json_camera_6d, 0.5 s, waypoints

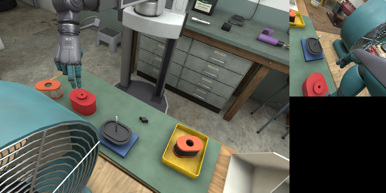R -233 -71 620, -12 69 71, 14 72 -68, 76, tips 15 2 122, 24 93 122, 7 93 123, -9 31 78, -18 32 70. Camera 610, 13 -69 -71
{"arm": {"position": [-0.233, -0.071, 0.620], "rotation": [0.983, -0.014, 0.183, 0.137, 0.721, -0.679], "gripper": 0.076, "thumb": [0.015, 0.002, 0.122], "index": [0.024, 0.093, 0.122], "middle": [0.007, 0.093, 0.123], "ring": [-0.009, 0.031, 0.078], "little": [-0.018, 0.032, 0.070]}}

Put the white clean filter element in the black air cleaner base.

{"arm": {"position": [-0.355, -0.108, 0.650], "rotation": [0.979, -0.024, 0.202, 0.156, 0.723, -0.673], "gripper": 0.076, "thumb": [0.015, 0.002, 0.122], "index": [0.024, 0.093, 0.122], "middle": [0.007, 0.093, 0.123], "ring": [-0.009, 0.031, 0.077], "little": [-0.018, 0.032, 0.071]}}
